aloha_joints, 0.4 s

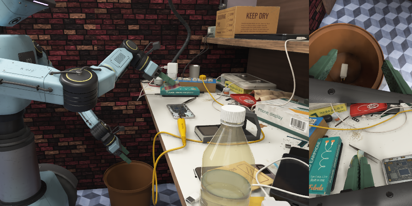R joints 77 13 -69 85 -155 81 62, 639 -19 846, 83 3 -56, 4 -100 0, 3. L joints 28 33 -74 88 -4 -56 -96, 456 189 409, 64 6 -77, 10 -100 0, 85. Torso joints 48. Camera 457 -908 1027, 12 95 -29, 99 -13 0
[0.494, 0.581, -1.297, 1.532, -0.072, -0.983, -1.679, 0.78, 1.344, 0.219, -1.200, 1.491, -2.698, 1.411, 1.086, 0.03, 0.048]

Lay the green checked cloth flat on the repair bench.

[0.494, 0.581, -1.297, 1.531, -0.072, -0.982, -1.678, 0.78, 1.390, 0.194, -1.412, 1.481, -2.694, 1.404, 1.323, 0.04, 0.048]
